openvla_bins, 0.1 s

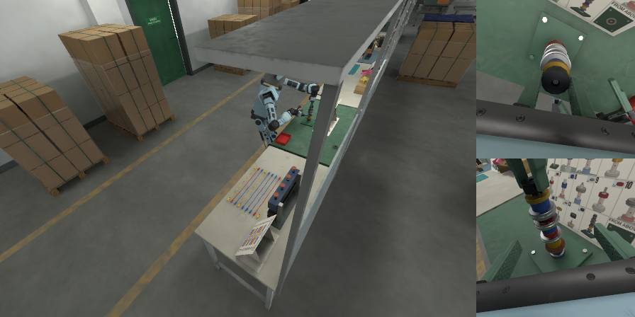R 782 -535 2321, 91 -5 41, 35 63 -69, 110. L 858 -616 2317, 6 72 69, -41 65 -64, 40. Base. Camera 2272, -7 -72 -69

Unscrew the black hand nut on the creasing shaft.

128 128 128 128 128 128 255 128 128 128 127 106 107 84 128 128 128
